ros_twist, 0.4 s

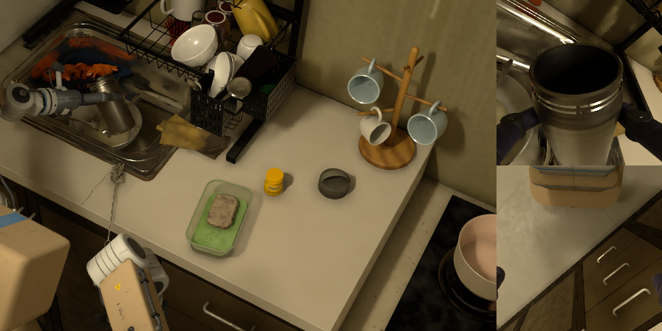R 283 28 968, 0 0 -100, 0 100 0, 126, tips 0 -74 146, 0 74 147. L 325 691 948, 87 28 -41, 49 -60 63, 59, tips 0 38 146, 0 -38 146. Camera 163 -706 2340, 23 61 -76, 96 -28 7

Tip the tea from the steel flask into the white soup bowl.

right_twist: {linear: {x: 0.000, y: 0.000, z: 0.000}, angular: {x: 0.00, y: 0.00, z: 0.00}}
right_gripper: {position: 0.126}
right_thumb: {thumb_x: 0.000, thumb_y: 0.000, thumb_z: 0.000}
right_index: {index_x: 0.000, index_y: 0.000, index_z: 0.000}
left_twist: {linear: {x: 0.029, y: 0.018, z: -0.035}, angular: {x: -0.46, y: -0.15, z: 0.19}}
left_gripper: {position: 0.044}
left_thumb: {thumb_x: 0.000, thumb_y: 0.000, thumb_z: 0.000}
left_index: {index_x: 0.000, index_y: 0.000, index_z: 0.000}
